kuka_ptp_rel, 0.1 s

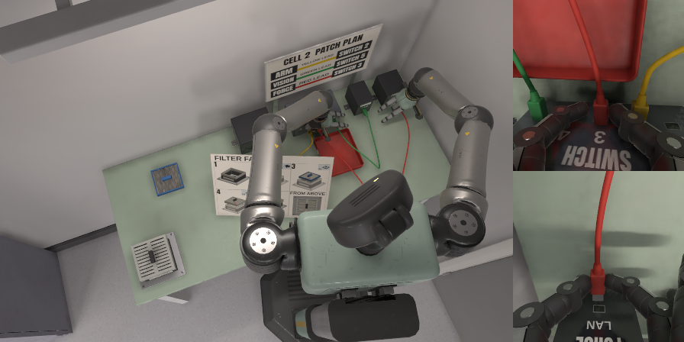R joints 82 30 -125 50 -47 15 10, 676 -366 52, 14 2 -99, -34 94 -3, 9, tips 0 -15 145, 23 86 142, 0 12 146, -23 77 145. L joints 83 -3 -124 56 -48 9 75, 615 -31 52, 11 -11 -99, -14 98 -13, 19, tips 0 19 145, 23 -102 129, 0 -18 147, -23 -102 130. Torso joints 869. Base. Camera -96 232 1620, 33 0 -94, -8 -100 -3

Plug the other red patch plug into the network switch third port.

R: PTP_REL {A1 0.03, A2 0.09, A3 0.02, A4 0.13, A5 0.02, A6 -0.06, A7 0.00}
R: GRIP(0.1)
L: PTP_REL {A1 1.36, A2 0.85, A3 1.12, A4 2.85, A5 -1.12, A6 -0.89, A7 1.10}
L: GRIP(24.2)
